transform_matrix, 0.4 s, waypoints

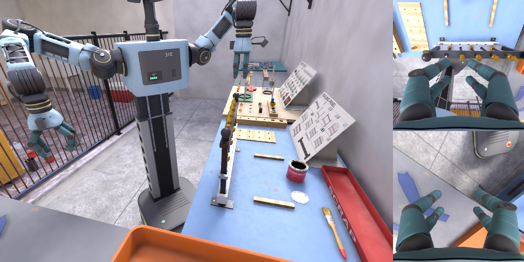R 272 -460 285, 0 1 -100, 18 98 1, 59, tips 19 -38 131, 19 37 131, -19 37 131, -19 -37 131. L 386 229 453, 1 -1 -100, 68 -73 1, 29, tips 18 23 131, 19 -23 131, -19 -23 131, -19 23 131. Base. Camera 970 -341 618, -76 45 -47, 53 85 -3
right matrix: -0.983 0.181 -0.001 0.272 0.181 0.983 0.006 -0.460 0.002 0.006 -1.000 0.285; gripper: 0.059; thumb: 0.019 -0.038 0.131; index: 0.019 0.037 0.131; middle: -0.019 0.037 0.131; ring: -0.019 -0.037 0.131
left matrix: 0.734 0.679 0.005 0.386 0.679 -0.734 -0.007 0.229 -0.001 0.009 -1.000 0.453; gripper: 0.029; thumb: 0.018 0.023 0.131; index: 0.019 -0.023 0.131; middle: -0.019 -0.023 0.131; ring: -0.019 0.023 0.131
base: 0.000 0.000 0.000

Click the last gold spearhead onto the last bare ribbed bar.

right matrix: -0.983 0.181 -0.001 0.271 0.181 0.983 0.004 -0.457 0.001 0.004 -1.000 0.286; index: 0.019 0.038 0.131; middle: -0.019 0.038 0.131; ring: -0.019 -0.038 0.131
left matrix: 0.732 0.682 0.005 0.289 0.682 -0.732 0.002 0.343 0.005 0.002 -1.000 0.417; gripper: 0.030; ring: -0.019 0.022 0.131
